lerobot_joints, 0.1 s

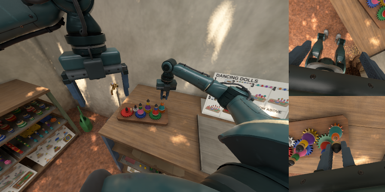R joints 65 52 -56 88 74 -102 54, 503 -335 157, 0 1 -100, -42 -91 0, 20. L joints 110 12 -75 96 -67 106 -89, 352 -14 376, 0 0 -100, 0 -100 0, 110. Torso joints 469. Base. Camera 109 -33 549, 72 -30 -62, -39 -92 0
{"right_j1.pos": 64.6, "right_j2.pos": 52.4, "right_j3.pos": -56.1, "right_j4.pos": 88.1, "right_j5.pos": 74.4, "right_j6.pos": -102.2, "right_j7.pos": 54.3, "right_grip.pos": 18, "left_j1.pos": 110.2, "left_j2.pos": 11.6, "left_j3.pos": -74.8, "left_j4.pos": 96.4, "left_j5.pos": -67.4, "left_j6.pos": 105.9, "left_j7.pos": -89.3, "left_grip.pos": 100, "t1.pos": 468.9, "forward.pos": 0.0, "left.pos": 0.0, "turn_left.pos": 0.0}

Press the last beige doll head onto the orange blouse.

{"right_j1.pos": 63.2, "right_j2.pos": 52.0, "right_j3.pos": -56.5, "right_j4.pos": 87.7, "right_j5.pos": 73.5, "right_j6.pos": -100.5, "right_j7.pos": 54.2, "right_grip.pos": 0, "left_j1.pos": 110.2, "left_j2.pos": 11.6, "left_j3.pos": -74.7, "left_j4.pos": 96.4, "left_j5.pos": -67.3, "left_j6.pos": 105.9, "left_j7.pos": -89.3, "left_grip.pos": 100, "t1.pos": 468.9, "forward.pos": 0.0, "left.pos": 0.0, "turn_left.pos": 0.0}
